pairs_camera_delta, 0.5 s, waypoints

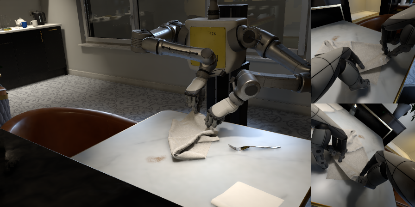R 187 32 1461, 6 94 33, -73 26 -63, 0, tips 18 43 133, 18 57 134, 7 48 68, -11 46 60. L 253 85 1394, -4 66 75, 91 -29 31, 21, tips 14 -24 134, 17 -77 136, 7 -47 80, -11 -43 72. Camera 588, -6 -94 -33

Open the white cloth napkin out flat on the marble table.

R: position x=-62 y=-34 z=-12 rotation rx=+0.8 ry=+12.0 rz=+4.0 thumb thumb_x=+1 thumb_y=+18 thumb_z=-7 index index_x=+3 index_y=-16 index_z=-7 middle middle_x=+0 middle_y=-1 middle_z=+1 ring ring_x=+0 ring_y=+0 ring_z=+0 | L: position x=+9 y=-13 z=+0 rotation rx=-2.4 ry=+0.4 rz=-0.6 grip=+1 thumb thumb_x=+0 thumb_y=+0 thumb_z=+0 index index_x=+0 index_y=+0 index_z=+0 middle middle_x=+0 middle_y=+0 middle_z=-1 ring ring_x=+0 ring_y=+1 ring_z=+0
